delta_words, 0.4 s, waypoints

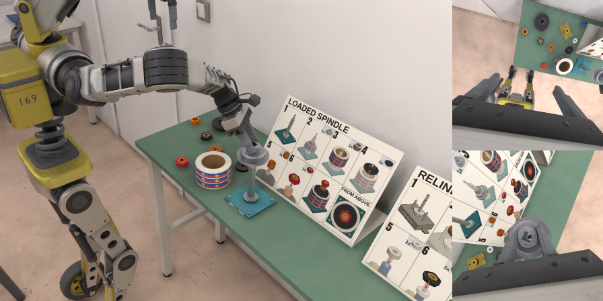R 81 671 965, 50 86 -14, -27 0 -96, 39. L -201 422 1306, 0 100 0, 63 0 -78, 110. Base. Camera 893, 0 58 81, 100 0 0

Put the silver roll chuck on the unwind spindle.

R left 1 down 104 away 1 tipaway 0 close 10 L right 0
